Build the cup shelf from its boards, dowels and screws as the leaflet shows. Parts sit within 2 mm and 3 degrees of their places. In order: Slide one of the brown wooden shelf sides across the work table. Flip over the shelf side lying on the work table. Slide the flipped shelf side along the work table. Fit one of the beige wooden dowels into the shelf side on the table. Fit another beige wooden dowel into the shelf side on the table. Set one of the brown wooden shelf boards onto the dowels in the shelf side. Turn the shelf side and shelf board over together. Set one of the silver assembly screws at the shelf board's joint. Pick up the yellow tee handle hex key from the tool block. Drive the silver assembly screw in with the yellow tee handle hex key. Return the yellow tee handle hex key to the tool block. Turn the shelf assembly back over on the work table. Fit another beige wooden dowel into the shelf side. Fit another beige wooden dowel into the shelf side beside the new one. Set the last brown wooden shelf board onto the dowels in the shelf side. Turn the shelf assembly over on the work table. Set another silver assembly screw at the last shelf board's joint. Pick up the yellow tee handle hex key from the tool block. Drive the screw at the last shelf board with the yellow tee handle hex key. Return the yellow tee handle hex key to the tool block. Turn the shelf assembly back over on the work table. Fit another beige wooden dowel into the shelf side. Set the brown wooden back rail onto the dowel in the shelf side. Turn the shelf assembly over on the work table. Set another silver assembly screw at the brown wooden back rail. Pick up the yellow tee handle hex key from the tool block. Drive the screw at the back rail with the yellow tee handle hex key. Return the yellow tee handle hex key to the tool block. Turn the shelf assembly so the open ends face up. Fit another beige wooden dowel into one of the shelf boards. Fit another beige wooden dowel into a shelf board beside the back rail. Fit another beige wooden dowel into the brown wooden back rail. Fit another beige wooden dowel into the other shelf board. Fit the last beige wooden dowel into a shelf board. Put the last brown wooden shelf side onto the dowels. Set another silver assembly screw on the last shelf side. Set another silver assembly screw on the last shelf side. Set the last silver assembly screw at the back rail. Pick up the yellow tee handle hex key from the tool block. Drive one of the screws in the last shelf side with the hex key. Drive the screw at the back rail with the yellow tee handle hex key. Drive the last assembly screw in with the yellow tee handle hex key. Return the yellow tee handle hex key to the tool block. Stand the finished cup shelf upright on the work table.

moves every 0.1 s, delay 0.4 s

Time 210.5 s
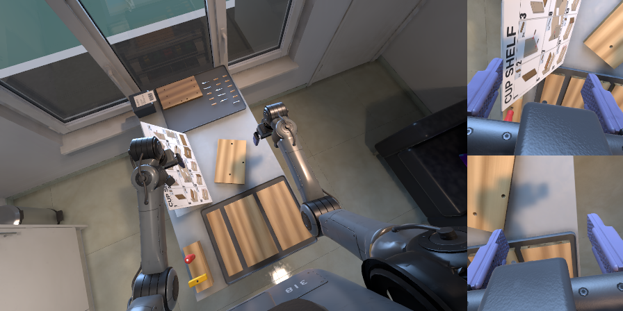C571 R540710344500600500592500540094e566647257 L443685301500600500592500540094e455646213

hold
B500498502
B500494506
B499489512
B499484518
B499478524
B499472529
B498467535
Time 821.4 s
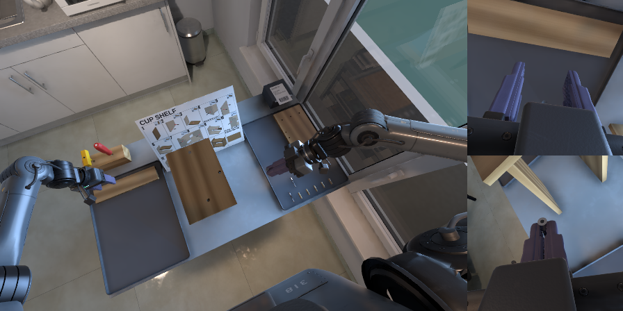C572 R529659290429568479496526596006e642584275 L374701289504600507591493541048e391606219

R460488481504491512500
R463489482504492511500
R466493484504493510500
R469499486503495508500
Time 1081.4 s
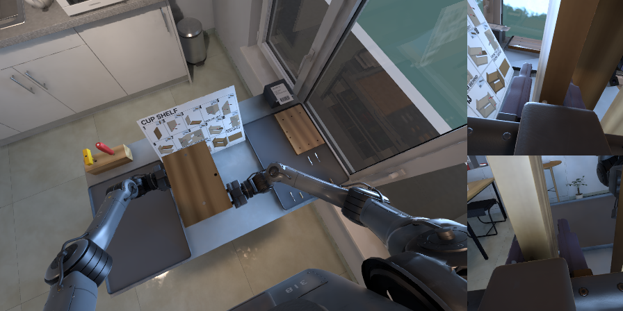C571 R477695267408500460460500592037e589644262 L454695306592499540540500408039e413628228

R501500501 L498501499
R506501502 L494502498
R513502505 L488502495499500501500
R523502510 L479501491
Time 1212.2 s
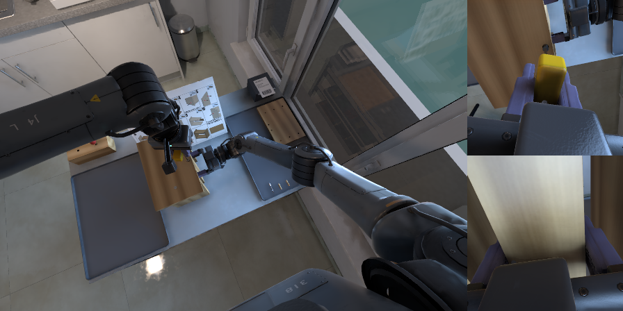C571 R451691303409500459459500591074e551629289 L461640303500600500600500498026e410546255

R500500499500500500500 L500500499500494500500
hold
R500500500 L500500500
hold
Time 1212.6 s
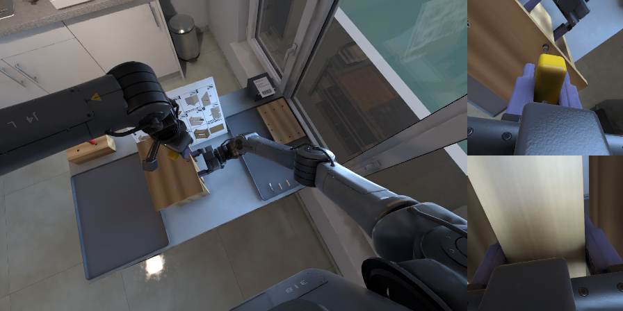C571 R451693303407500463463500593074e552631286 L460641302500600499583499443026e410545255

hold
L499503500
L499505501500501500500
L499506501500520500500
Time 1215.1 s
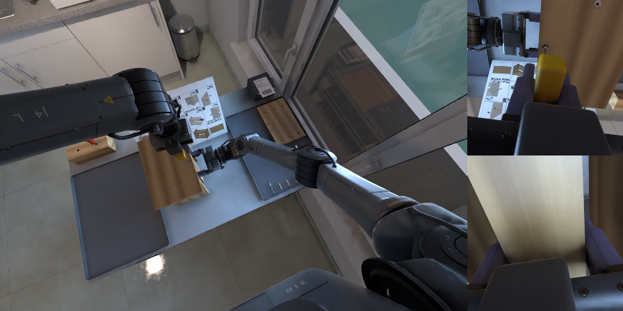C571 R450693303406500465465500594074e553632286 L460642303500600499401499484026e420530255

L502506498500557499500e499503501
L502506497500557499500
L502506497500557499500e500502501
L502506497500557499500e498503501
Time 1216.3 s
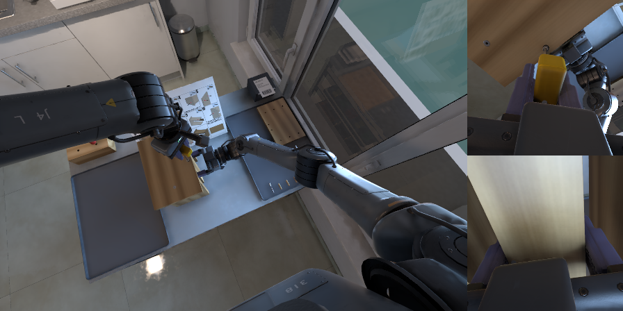C571 R451691304407500463463500593074e554630288 L461641303500600499549501587026e423527255

L501496499
L501494499499497500500
L501496500499478500500
L501499501500457500500
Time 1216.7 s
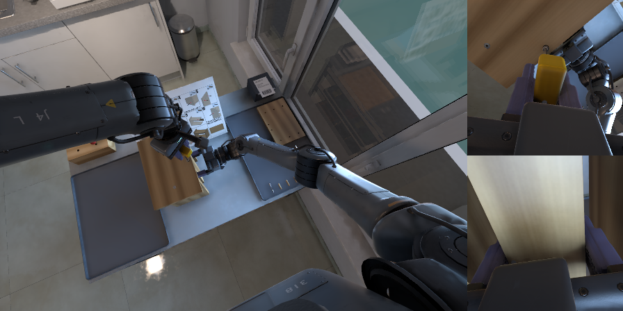C571 R450693303406500465465500594074e553632286 L460642302500600500553500585026e421529254

L501500501500449500500
L500500501500448500500
L500500501500447501500
L500500501500447501500
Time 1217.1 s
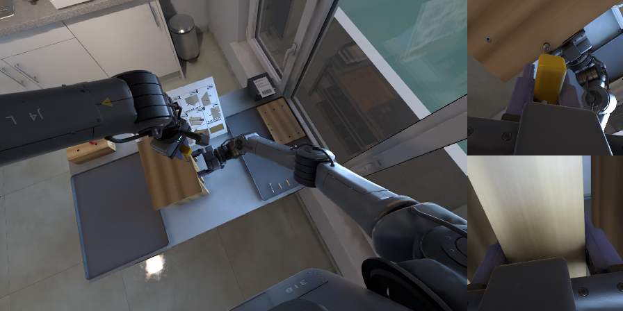C571 R451693303407500463463500593074e552631286 L461641302500600500539500592026e420529254

L500500501500448500500
L499501501500448500500e494511501
L499501501500447500500
L499500501500447501500
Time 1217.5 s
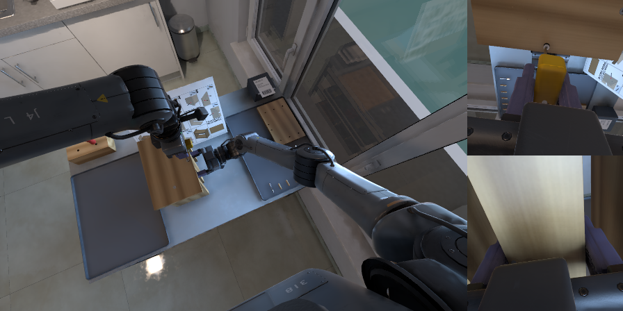C571 R451693303407500463463500593074e552631286 L461641302500600500461500592026e415535255

L499500500500447501500
L499500500500447500500
L499500500500448500500e499501500
L499500500500448501500
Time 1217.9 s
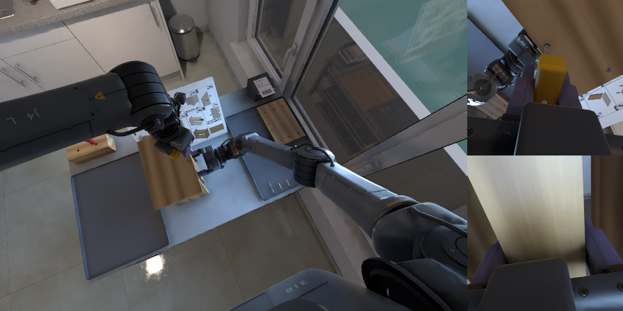C571 R451693303407500463463500593074e552631286 L461641303500600500406500535026e412541255

L499500500500447501500e500499500
L499501498500447500500e500498499
L500500499500448500500e499500499
L500501499500448500500e500500499
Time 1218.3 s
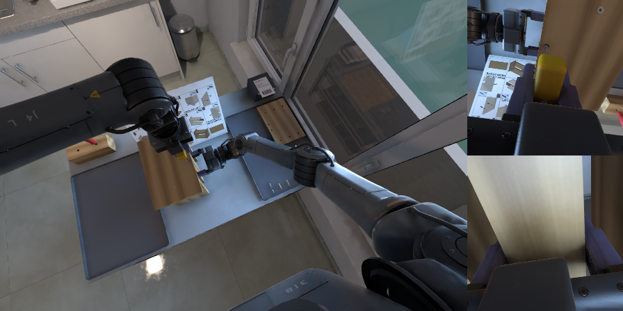C571 R451693303407500463463500593074e552631286 L460641303500600499410500456026e410545256

L500500499500447500500
L500499499500447500500e499498500
Re496497499 L499499499500447500500e500497500
L500500499500447500500e500499500
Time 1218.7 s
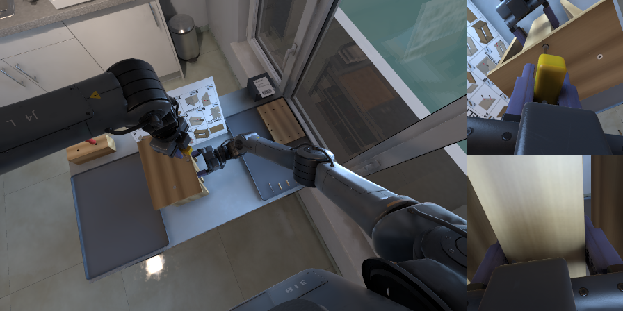C571 R451693303407500463463500593074e552631286 L460641303500600499471499404026e410545255

L501501498499448500500e500501500
L500499500500448500500e500501500
L500500500500447500500e501499500
L500500499500450500500
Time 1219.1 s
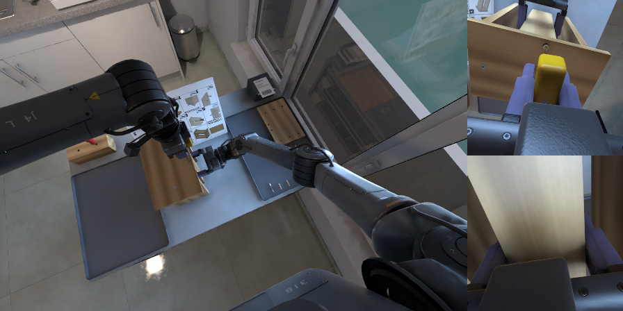C571 R451692304408500461461500592074e552630289 L460639303500600500551500414026e411544255

L501500500500470500500
L500500500500490500500
hold
L500500500
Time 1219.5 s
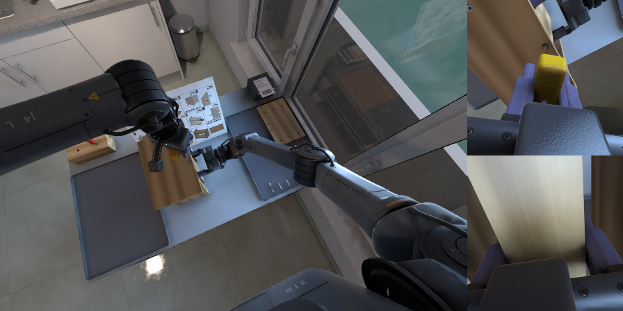C571 R451693303407500463463500593074e552631286 L460641302500600500597500476026e410545255

hold
hold
L500500499
hold
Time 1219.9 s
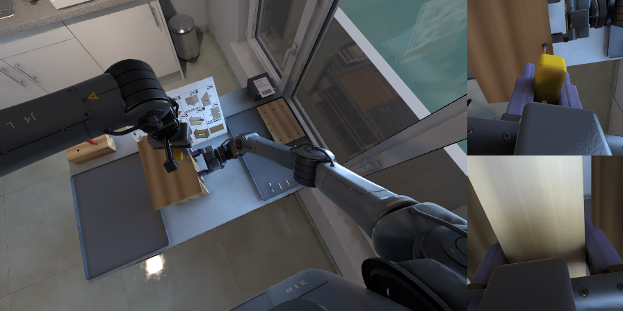C571 R451693303407500463463500593074e552631286 L460641302500600500600500503026e409547255

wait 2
L500500500
hold
L500501500
L499502500
L499503500
L500503500
L500503500
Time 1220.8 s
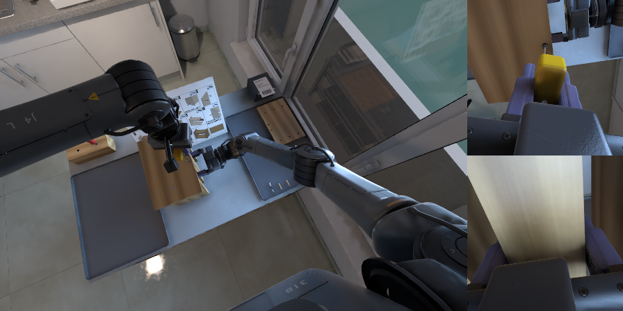C571 R451693303407500463463500593074e552631286 L460641302500600500600500503026e409547255

L500503499
hold
hold
L500504499e503499501
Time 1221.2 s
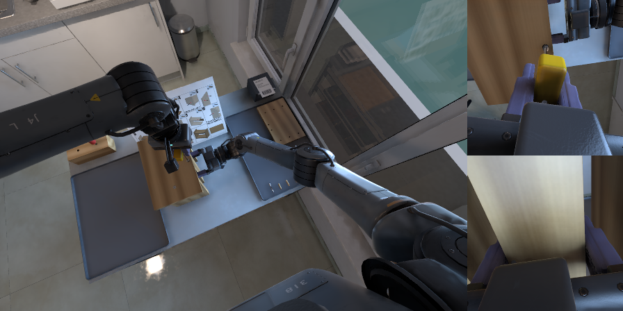C571 R451691304408500461461500592074e553629289 L461640303500600500600500505026e410546255

L500506500499504500500
L500506500500521500500
L499506499500540500500
L500507499500551500500e505490501
L500507499500552500500
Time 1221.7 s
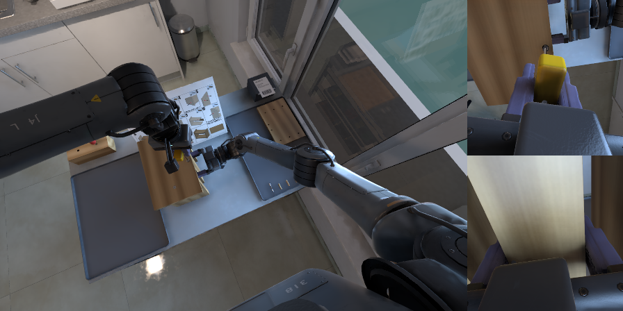C571 R451693303407500463463500593074e552631286 L460642302500600500600500503026e409547255

L500507499501540500500
L500507499500527500500
L500506500500522500500
L500506500500521500500e504496500
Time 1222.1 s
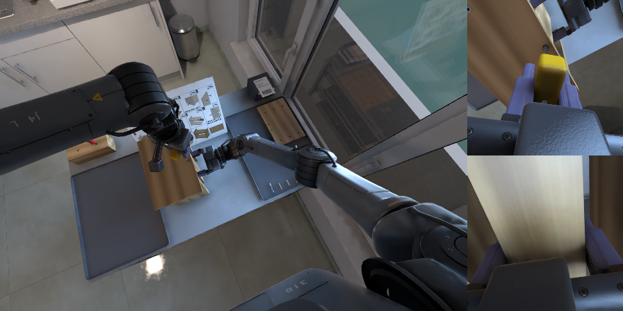C571 R451693303406500465465500594074e553631286 L460642302500600499590499457026e411544256

L500507499501521500500
L500507499501521500500
L500507500501521500500
L501507500500521500500
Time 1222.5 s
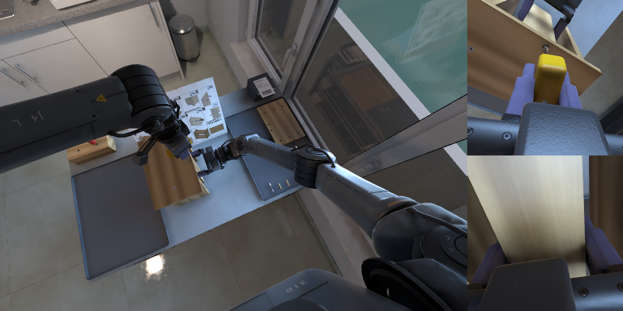C571 R451692304407500463463500593074e553630288 L460641303500600499566499424026e414540256

L501507499501520500500
L501507499501520500500
L500507500500521500500e504496501
L501507500500523500500
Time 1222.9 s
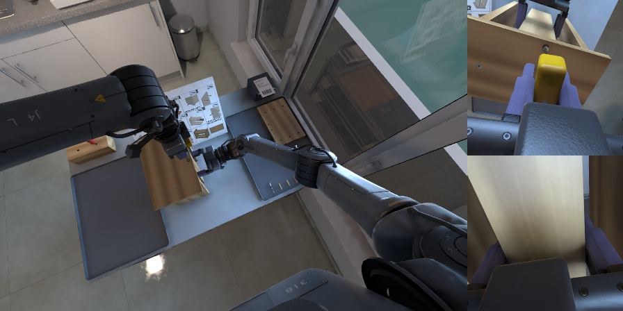C571 R451693303406500465465500594074e554632286 L459642303501600499542499409026e413539255

L501507499501535500500
L501507500501548499500e509490500
L501507500501553499500
L502507500501554500500
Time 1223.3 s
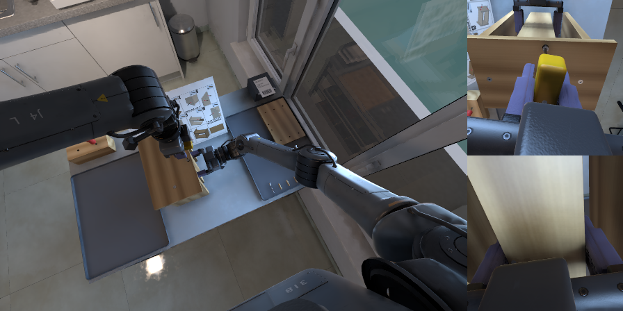C571 R451693303406500465465500594074e553632286 L459642303500600498518498402026e415537255

L502507499501555500500e505498502
L502507499501555499500
L502507499501555499500e500503501
L502508499501555499500
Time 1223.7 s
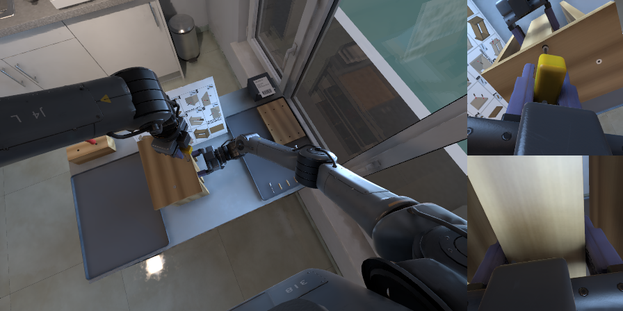C571 R451693303406500465465500594074e554632286 L460642303500600498459499409026e418533255

L502507499500554499500e501503502
L503507499500554499500e498506503
L503507498501555499500e500504502
L502508498501555499500e500503501
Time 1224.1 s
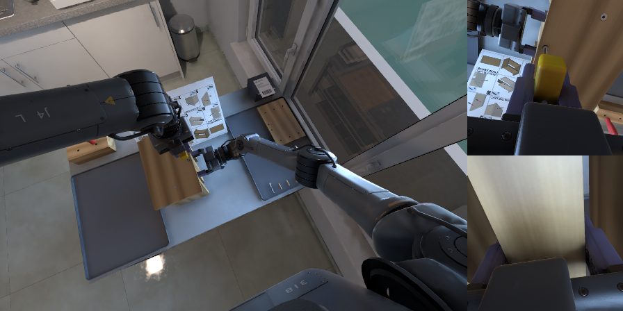C571 R451693303406500465465500594074e554632286 L460643303499600499407499463026e420531255

L502508498500555499500e500503501
L502508498500555499500e498505502
L501508498500555499500
L501508498500554499500e499503501
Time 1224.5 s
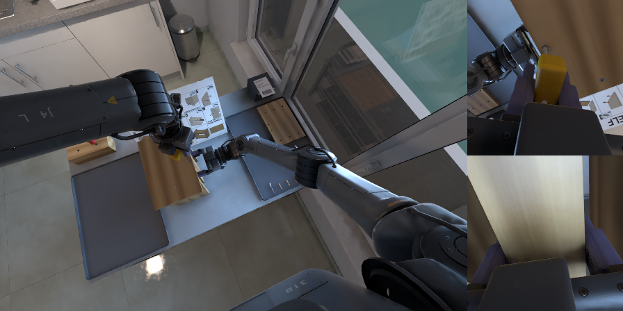C571 R451691304407500463463500593074e554630288 L461641304499600499407499537026e422529255

L501508497500554499500e498505501
L501508497500555499500e498505501
L500508498500555499500
L500508498500551499500
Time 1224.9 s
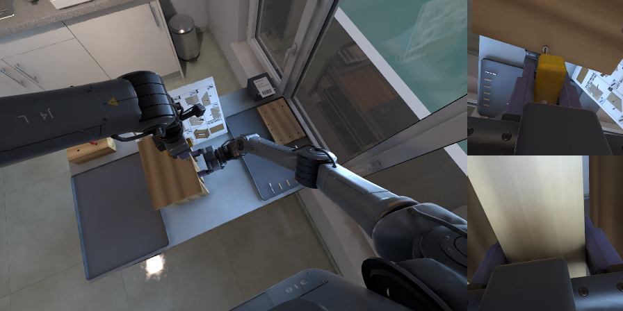C571 R451691304407500463463500593074e554630288 L461641304499600499459500591026e423529255

L501508498500534500500
L501508498
hold
hold
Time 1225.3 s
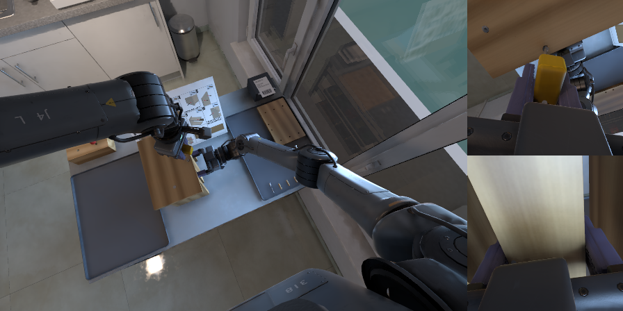C571 R451693303406500465465500594074e554632285 L460643302500600500536500593026e421530255

L500504498500502499500
L500500498500499499500
L501497499
L501495499499497500500
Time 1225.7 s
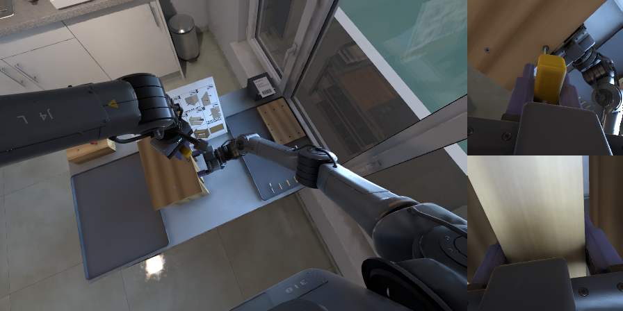C571 R450693303406500465465500594074e554632285 L460643302499600500559501581026e423528255

L501496499499478500500
L501499500500457500500
L500500501500449501500
L500500501500448501500
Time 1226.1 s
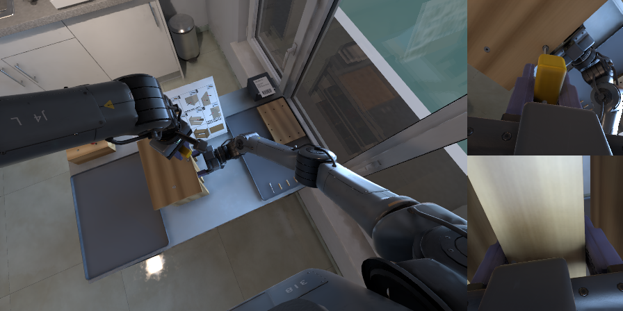C571 R451692303407500464464500593074e553631286 L460642302500600500558500581026e422528254

L500500501500448500500
L500500501500447500500
L500500501500447500500e493512502
L500500501500448501500
